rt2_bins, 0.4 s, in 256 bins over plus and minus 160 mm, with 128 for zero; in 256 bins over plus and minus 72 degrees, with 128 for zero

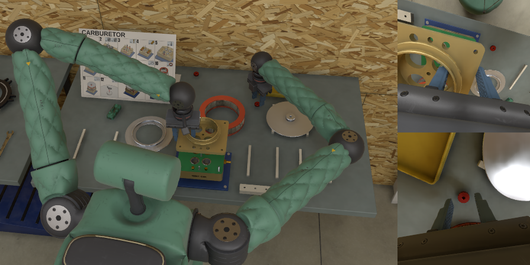R 884 -248 37, 0 0 -100, -72 -69 0, 42. L 459 -33 232, 0 0 -100, -11 99 0, 49. Base. Camera -575 -334 1512, 63 15 -76, 21 -98 -2

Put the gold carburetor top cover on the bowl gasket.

0 128 128 128 128 128 128 158 134 132 128 128 128 128 164 128 128 128
